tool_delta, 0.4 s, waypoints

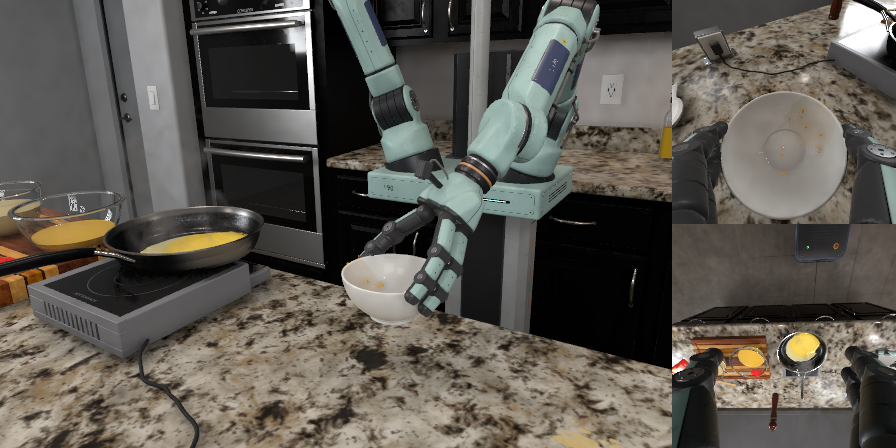R -202 -141 1397, -16 97 -18, 75 0 -66, 152, tips 0 -92 177, 15 90 178, -15 90 178. L 71 316 747, -67 68 -29, -40 0 92, 142, tips 0 82 179, 15 -83 179, -15 -82 179. Camera 1371, -1 30 95, 100 4 0

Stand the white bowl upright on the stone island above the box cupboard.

R500500500 L471467509503500498485t500476505i500523505m500519504
